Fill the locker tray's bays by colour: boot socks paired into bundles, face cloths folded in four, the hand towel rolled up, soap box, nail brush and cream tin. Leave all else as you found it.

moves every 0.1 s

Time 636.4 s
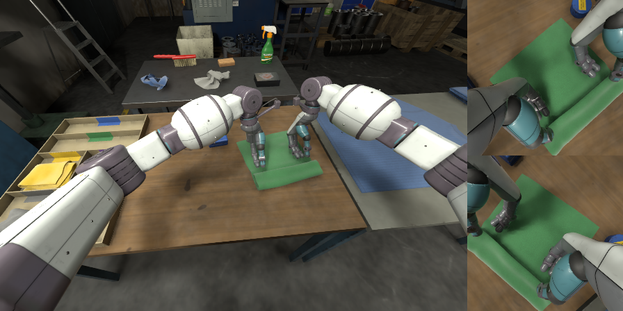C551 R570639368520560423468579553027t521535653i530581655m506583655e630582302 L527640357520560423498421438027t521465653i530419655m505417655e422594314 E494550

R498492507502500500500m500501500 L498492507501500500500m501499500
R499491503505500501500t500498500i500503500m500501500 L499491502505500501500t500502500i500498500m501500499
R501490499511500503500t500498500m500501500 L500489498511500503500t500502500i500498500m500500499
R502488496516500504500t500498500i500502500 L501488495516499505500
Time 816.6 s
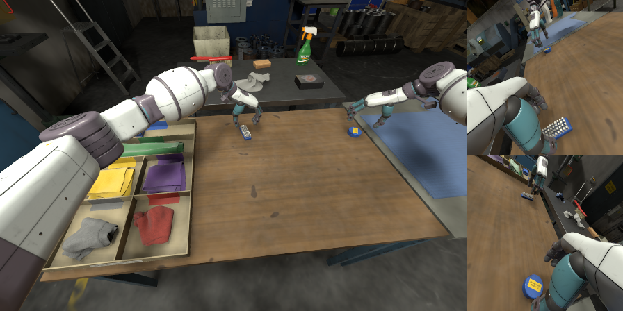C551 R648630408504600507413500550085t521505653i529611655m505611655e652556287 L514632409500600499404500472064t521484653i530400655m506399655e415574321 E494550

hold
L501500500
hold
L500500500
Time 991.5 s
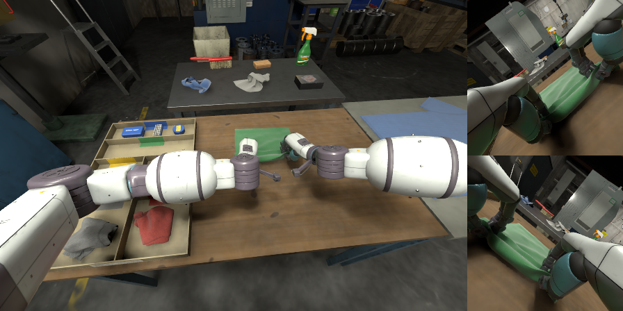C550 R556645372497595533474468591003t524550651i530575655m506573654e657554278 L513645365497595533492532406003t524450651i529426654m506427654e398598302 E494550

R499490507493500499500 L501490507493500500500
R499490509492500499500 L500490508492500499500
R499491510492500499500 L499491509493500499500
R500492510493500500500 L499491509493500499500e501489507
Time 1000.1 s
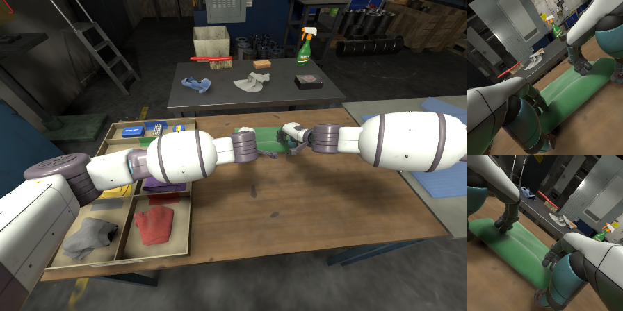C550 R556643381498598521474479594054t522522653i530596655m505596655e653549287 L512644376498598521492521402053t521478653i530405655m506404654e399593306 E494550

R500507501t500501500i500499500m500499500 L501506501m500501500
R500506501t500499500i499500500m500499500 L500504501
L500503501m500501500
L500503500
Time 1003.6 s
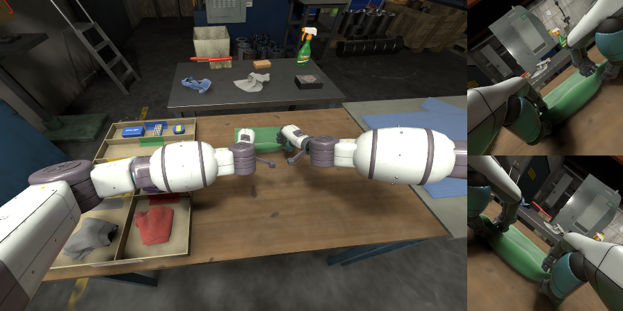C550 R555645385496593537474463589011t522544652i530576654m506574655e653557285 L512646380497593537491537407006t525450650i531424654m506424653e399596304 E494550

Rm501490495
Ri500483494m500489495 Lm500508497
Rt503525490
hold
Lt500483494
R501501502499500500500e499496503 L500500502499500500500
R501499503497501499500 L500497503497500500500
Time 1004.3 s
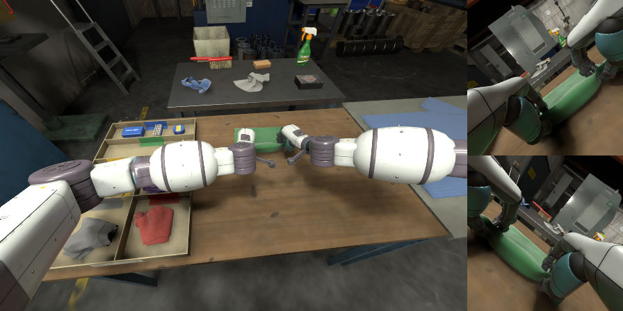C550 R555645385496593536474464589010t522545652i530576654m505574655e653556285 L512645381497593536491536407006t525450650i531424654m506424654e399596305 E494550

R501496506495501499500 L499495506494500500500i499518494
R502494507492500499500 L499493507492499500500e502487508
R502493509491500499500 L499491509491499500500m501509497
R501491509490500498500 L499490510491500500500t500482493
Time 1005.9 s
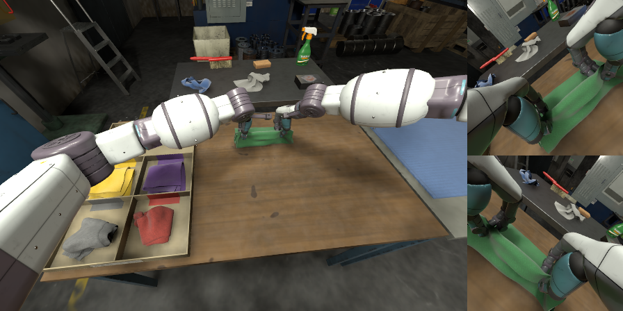C551 R554639400501600495474505596008t522543653i530573654m506571654e638538305 L511638395499600494492494400006t525452651i530426654m506427654e407583315 E494550

R501497495492500499500m501490496e494490506 L500498496492500499500
R501498492493500499500t503528489 L499499493493500499500
R501498493495500500500i499485494m501490496 L500500494
R501500496497500500500 L500500497498500500500e499496500
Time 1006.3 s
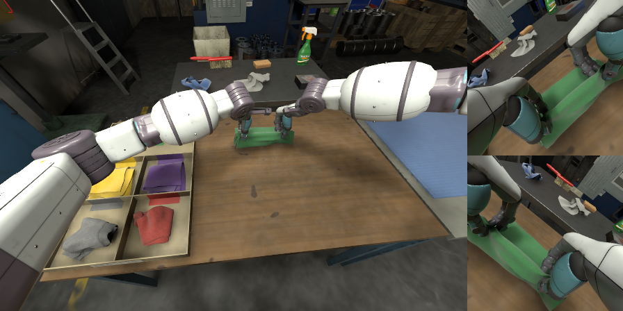C550 R554638397501599487474513596008t522543653i530573654m506571654e637535306 L511638392501599486492487401006t525452652i530426654m506427653e408582315 E494550

hold
R500500500m500490496
hold
hold
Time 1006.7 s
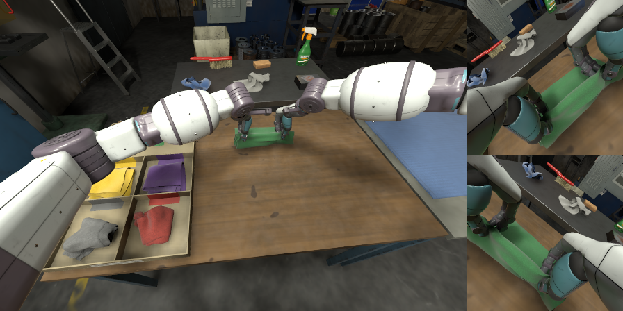C551 R554639397502599486474514595008t522543653i530573654m506571654e637535306 L511638392500599486492486401006t525452652i530426654m506427653e408582315 E494550

R500500502497500500500i499485494 L500500501498500499500
R500500503495500499500 L500500501495500499500
R500500504491500499500 L500501502491500499500
R500501504489500499500 L500502503489500499500
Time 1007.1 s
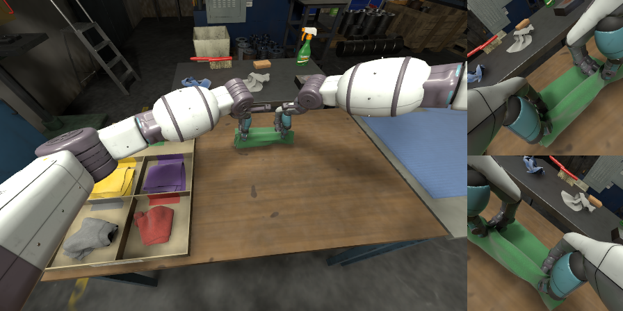C550 R554639398503597478474522594008t522543653i529572654m506570654e635534309 L511639392502597477492477403006t525453652i530426654m506427653e409582316 E494550

R500501505487500499500 L500502503488500498500
R500501505487500499500 L499501504487500498500
R500500505487500499500 L499501504487500498500
R500501505487500498500 L500501505488500499500
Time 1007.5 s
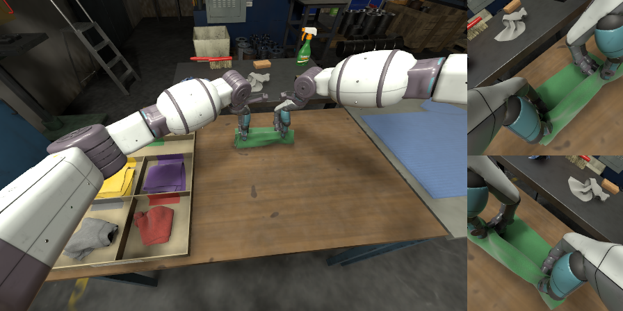C551 R554639399504592461474539588008t522543653i529572653m506570654e628535314 L511639393504592460491461408006t525453652i530427654m506427653e414581318 E494550

R499501506487500498500e477502517 L500503505488500499500
R499502507487500498500e476503518 L500503505487500499500
R499503507487500499500t503529489e476506517 L499503505487500499500e519495507
R500505506487500499500 L500505504487500499500
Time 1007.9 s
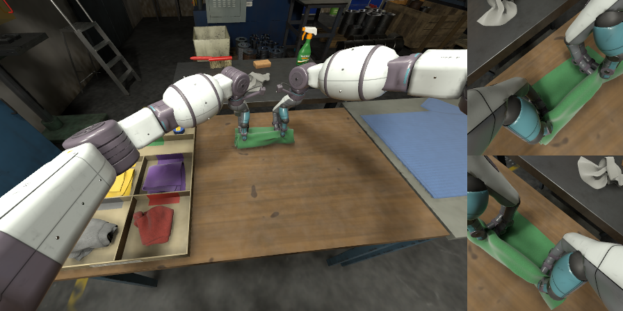C551 R554639400505583445475555580008t522543653i529572653m506570654e619537321 L511640394505583444490445417006t525453652i530427654m506427653e422580321 E494550

R500501507487500499500 L500501507488500499500i499517494
R500506505488500498500 L500505505488500499500
R498506506491500498500 L499505506492500500500t500477491
R498504509495500499500 L499504508496500500500i499517494
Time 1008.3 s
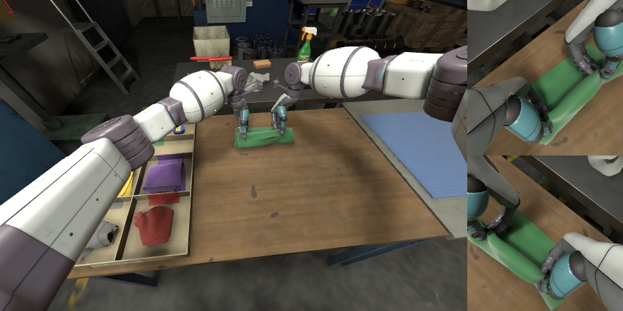C551 R553641402506574433476566571007t522542653i529572653m506569654e609542326 L511641396506574433490434426006t525454652i530428654m506428653e432578323 E494550

R499505509 L499505508m500508498
R500507509499500499500 L499506509499500500500
R500506508 L499505509t500476490i499517493
R500504507499500500500 L499505507t500475490i499518493
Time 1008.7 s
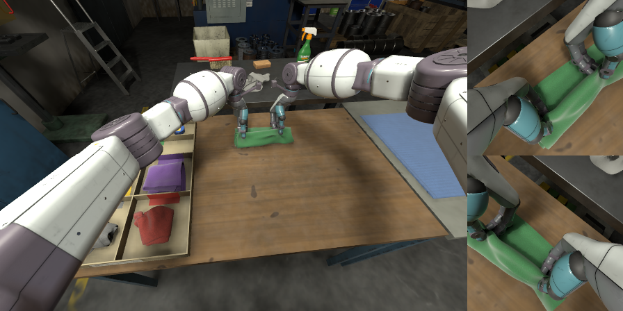C550 R553643406506573432476567570007t522542653i529572653m506569654e604545329 L510643400507573432489433427005t524454652i529428654m505429654e437577324 E494550

hold
R500501501
Lm501508497
hold
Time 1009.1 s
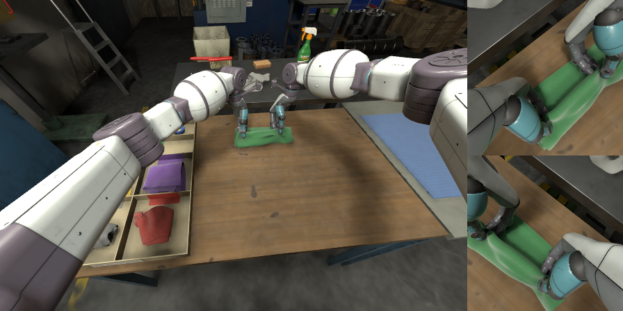C550 R553643407506573432476567570007t522542653i529572653m506569654e603546330 L510643400507573432490433427005t524454652i529428654m505429654e438577324 E494550

hold
hold
R500500501503500500500t502526491i500488496 L500500501503500500500t500477491i500516494m501506497
R500499501507500500500t502525491i500489496m500493497 L500500502506500501500t500479492i500515494
R500499501511500501500t501519494i500492498m500496498e520488491 L499499502511500501500t499485495i500511496m501504498
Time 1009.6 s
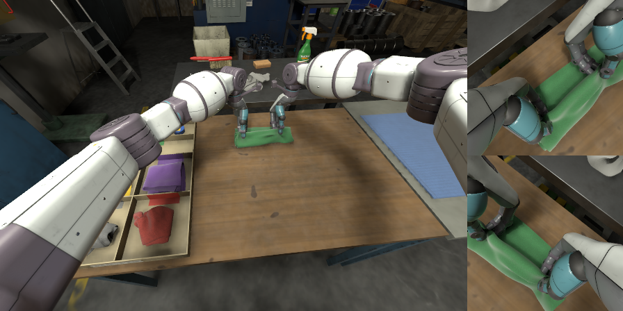C551 R553643407506576435476564573008t522542654i530572653m506569654e605544329 L510644400506576435490436424005t524454652i529428654m506429654e436578324 E494550

R500499501514500501500t500508498i500497500m500500499 L499498502514500501500t498496499i500504499m500500499
R500499502516500501500t499497500i500504501m500507501 L498498502515500501500t497507501i501495500m500494501e471502494
R500499503517500502500t499500499i500501500m501503500 L499498502515500502500t497504501i501498500m500498501e475500495
R501499504517500502500t499498499i500503500m501505500 L499499504516500502500t497507500i500496500m500496500e477501494
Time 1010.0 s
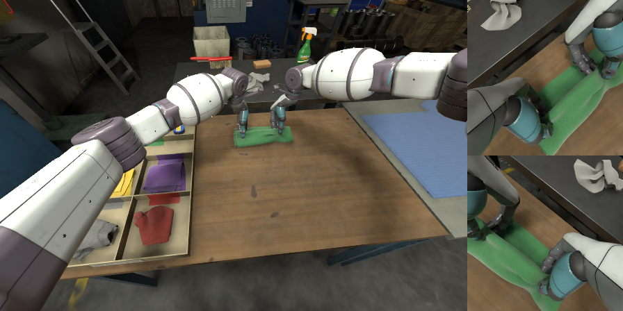C550 R553643409505588452475547584016t522539654i530576655m506575655e615539324 L510643402504588452491452413015t523459653i530424655m506424655e426578322 E494550

R501501503516500502500t499501499i500500499m500501500 L500501504516501501500t498504500i500498500m500498500e479504494
R500499503516500502500t499497500i500503500m500504500 L499499504516500501500t498507500i500495500m500494500e480503494
R500498501516500502500t499499500i500502500m500501500 L500498501515500501500t498504500i500499500m500499500e481503494
R500493499515500502500t499495500i500506500m500504500 L500494499515500501500t499505500i500497500m500497500
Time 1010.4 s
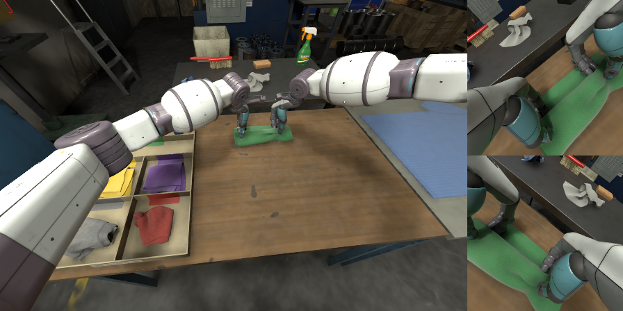C551 R553643411503596473474527593022t521536653i530579655m506579655e623536318 L510643405502596473492473404025t521466653i530420655m506420655e417580320 E494550

R501488496515500502500t500498500i500502500m500501500 L500489496515500501500t500501500i500499500m500499500
R501484493513500502500t500495499i500503500m500504500 L501485492513500501500t501503500i500495500m500495500
R500484489511500502500t500498500i500501500m500502500 L501484488510500501500t501500500i500498500m500498500
R501486485508500501500t500496500i500504500m500505500 L502486485508500501500t501503500i500496500m500496500
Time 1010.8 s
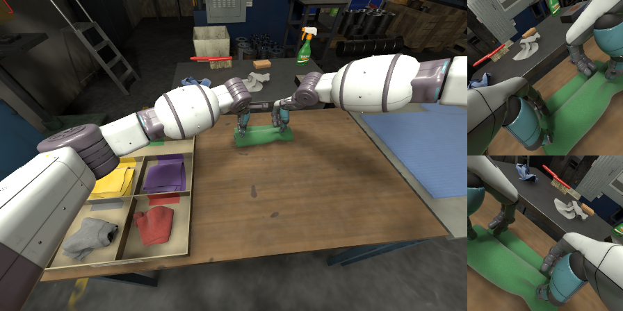C550 R553638409501599489474511596029t521533653i530582655m506582655e631534312 L510639403501599489492489401031t521468653i530417655m506417655e410580317 E494550

R503489481507500501500t501500500i500501500m500502500e520497481 L502489482507500501500t501500500i500499500m500499500
R503494479507500501500t501497500i500504500m500505500e520500481 L503494480507500501500t500504500i500496500m500496500
R502498479507500501500t500499500i500501500m500501500e518504482 L503497480506500501500t500501500i500499500m500499500
R502505481505500500500t500496500i500504500m500504500e514508486 L501504482505500501500t500504500i500496500m500496500
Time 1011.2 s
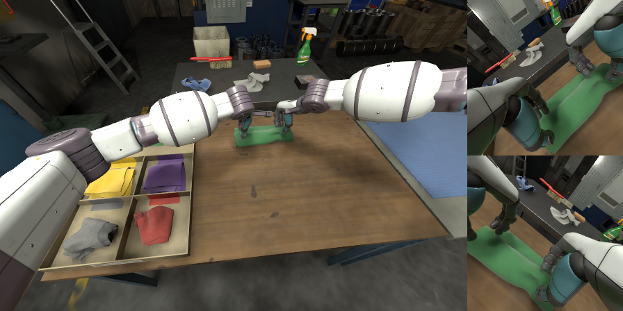C550 R554635401500600501474499597036t521530653i530586655m506586655e639534304 L511635395500600501492501400037t521470653i530414655m506413655e405581315 E494550

R501502488504500500500t500493500i500506500m500506500 L501501488504500500500t500506500i500494500m500494500
R500504493t500490500i500510500m500510500 L501503493t500510500i500491500m500491500
Rt500490500i500510500m500510500 Lt500511500i500490500m500490500
Rt500493500 L500500501
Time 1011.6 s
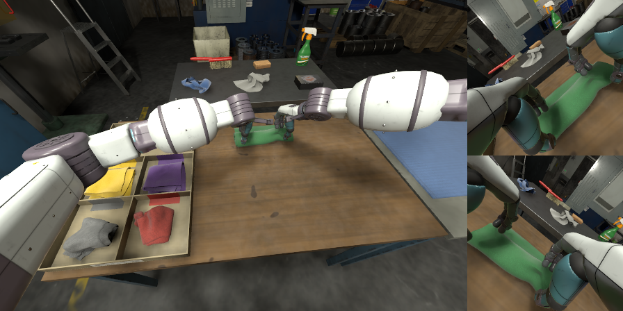C550 R554636398500600505474495596055t521520653i530596655m506596655e642536301 L511636392500600505492505400055t521480653i530404655m506404655e404582314 E494550

hold
hold
R499503500503500501500 L500503498503500501500
R499507500506500501500t500501500 L500507497506500501500t500499500i500501500m500501500
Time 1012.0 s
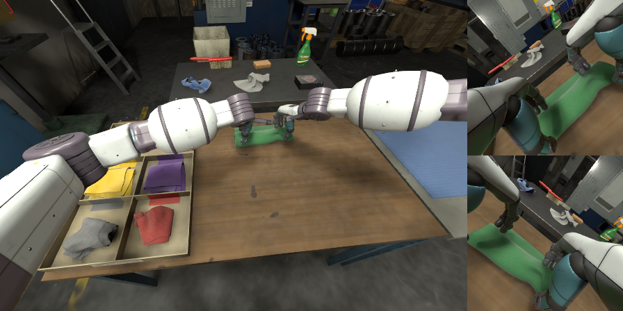C551 R554636399500600506474494596061t521517653i530599655m506599655e642537301 L511636392499600506492506400062t521483653i530401655m506400655e404583313 E494550

R499512500509500501500 L500512495509501501500e495508495
R499513501511500501500i500499500m500499500 L500512495511501501500
R499513501510500502500 L500513495510500501500
R500511501507500501500t500501500 L501511496507500501500m500501500
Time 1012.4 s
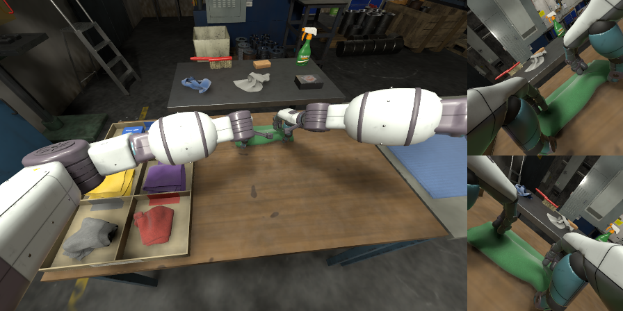C551 R553640399498598519474481595060t521518653i530598655m506598655e644544298 L511640391498598519491519402061t521483653i530402655m506401655e401586311 E494550

R500510501i500499500 L500510498t500499500i500501500
R500510501i500499500m500499500 L499509500m500501500
R499509500 L499509501t500496500i500503500m500502500
R499506500 L499508501t500499500i500501500m500501500
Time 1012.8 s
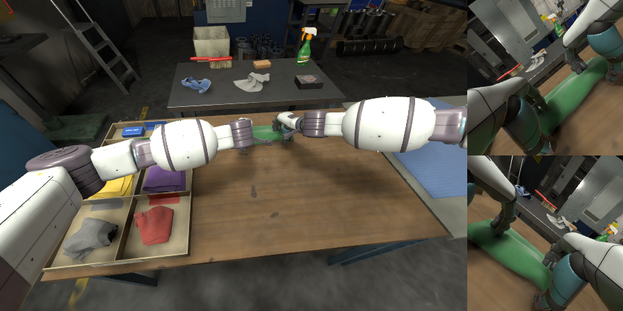C551 R553644400498598522474478594059t521518653i530597655m506598655e644548298 L511644391497598522491521403058t521481653i530403655m506403655e402589310 E494550

R500504499i500499500 L500506501
R500503500m500499499e499498501
Re499498501 L500502500m500500499
R500501501500499500500
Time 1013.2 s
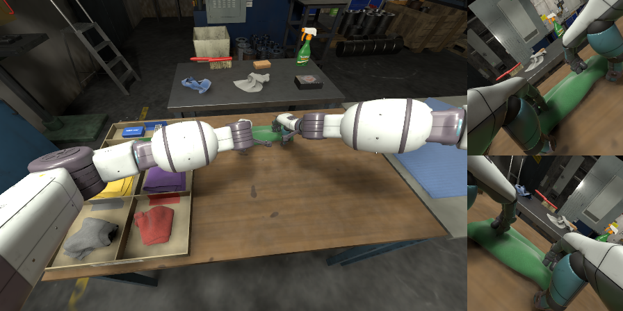C550 R553645400498597522474478594058t521518653i530597655m506597654e644548299 L511646391497598522491522403057t521481653i530404655m506403655e402590310 E494550

hold
R501501500 Li499499500
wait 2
Rm500500501
Lm500500501
L500502501
R500502501t500505500i500496500m500499500 L500502502t501496500i500503500m500501500
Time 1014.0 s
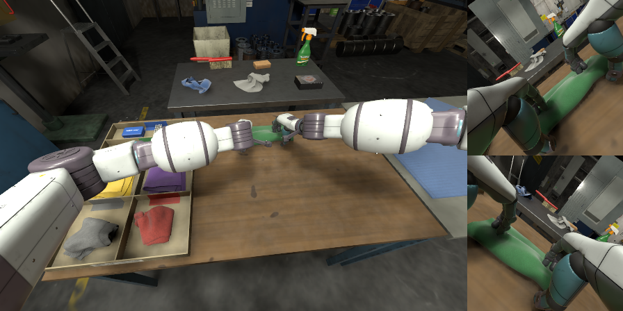C550 R553646400498597522473478594058t521519653i530597655m506597655e644548299 L511646391498598522491522403058t521481653i529403655m506403655e402590310 E494550

R501502502t500501500i500498500m500498500 L501502503t501489499i500507499m500503499
R502503503t500504500i500496500m500496500 L501502504t502479497i500513498m500506499
R503503503t500504500i500495500m500495500 L501501504501499499500t501481497i500513498m500507499
R503503503499501500500i500495500m500495500 L501501504t501479495i500516497m500510498
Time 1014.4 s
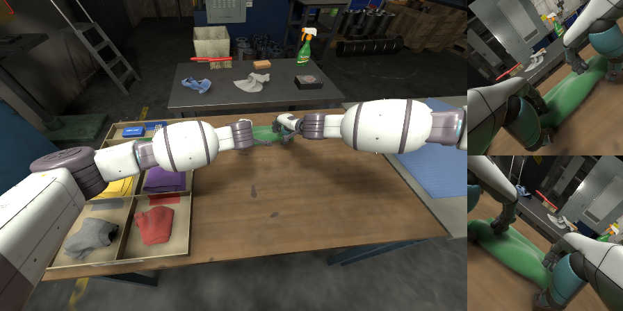C550 R554646400497597522473478594050t521523653i530594655m506594655e644549299 L511646392498597522491522403032t523463651i529413653m506408654e403590310 E494550

R502503503500501500500t500504500i500495500m500495500 L501501503t499509502i500497501m500500501
R501503503501501500500t500503500i500495500m500495500 L500501504501500500500t499513504i500497502m500501502
R501504503502501500500t500503500i500495500m500495500 L500501504502500500500t499510504i500495502m500502502e499499502
R501503503503501500500t500504500i500494500m500495500 L499501504504500500500t499501501i500498501e499499502
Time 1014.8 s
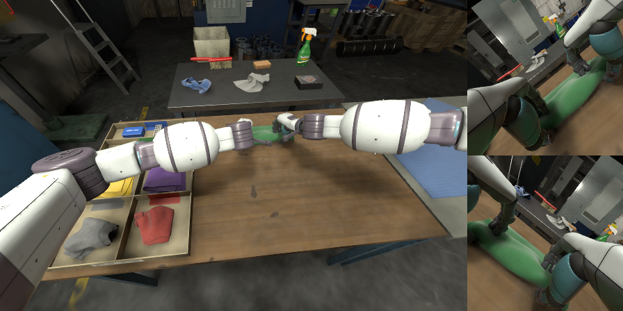C550 R554646402497597524474476594041t522527653i530589655m506588655e644550299 L511646393498597524492524403036t522469654i529414654m506412655e403590310 E494550

R501503502504500500500t500506500i499494500m500495500 L499501504504500501500t500495500m500505500e499501500
R501503502504500500500t500504500i499494500m500495500 L499501503504500501500m500506500e500502498
R501503502504500500500t500505500i500494500m500495500 L500501503504500500500t500494500m500506500e500503498
R501503503504500500500i500493500m500494500 L499502502505500500500m500506500
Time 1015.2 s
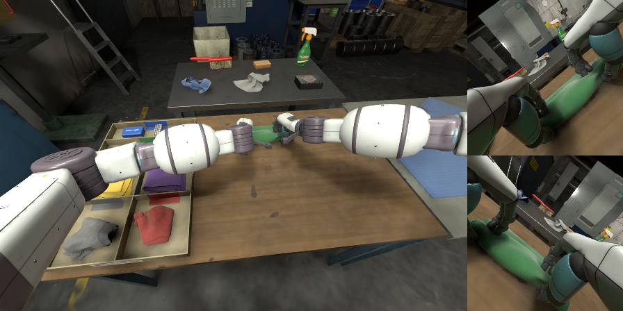C550 R554645403497595530474470592031t522532653i530583655m506583655e644552297 L511645394498595530491530405028t522464654i529414655m506417655e403591309 E494550

R501504503504500500500t500507500i500493500m500494500 L499502502504500500500t500495499m500506499
R501503503504501501500t499509500i500492499m500494499 L499500502504500501500t499495499m500507499
R501503502503501501500t499505500i500492499m500494499 L499500503504499501500t499495500m500507499
R502502502503500500500t499505499i500495499m500494499 L499501503504499501500m500507499
